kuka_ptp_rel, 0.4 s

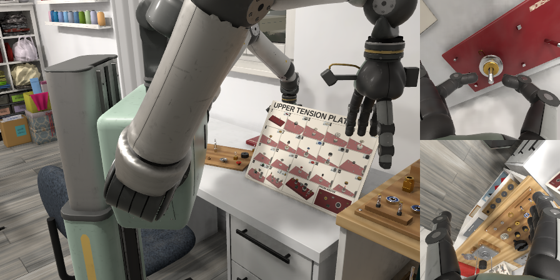R joints 155 18 -123 94 -84 59 60, 467 -131 376, 0 0 -100, 0 100 0, 126, tips 0 -75 145, 23 74 147, 0 74 147, -23 74 147. L joints -33 135 -38 78 -12 48 39, 394 726 72, 0 0 -100, -23 97 0, 35, tips 0 27 129, 23 -103 129, 0 -26 130, -23 -103 129. Torso joints 566. Base. Camera 260 -788 629, -12 93 -35, 99 11 -4

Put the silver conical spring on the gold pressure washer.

R: PTP_REL {A1 0.00, A2 -0.08, A3 0.02, A4 -0.04, A5 -0.02, A6 0.03, A7 0.02}
L: PTP_REL {A1 7.23, A2 1.35, A3 -4.12, A4 3.25, A5 -3.49, A6 0.98, A7 3.13}
L: GRIP(35.7)
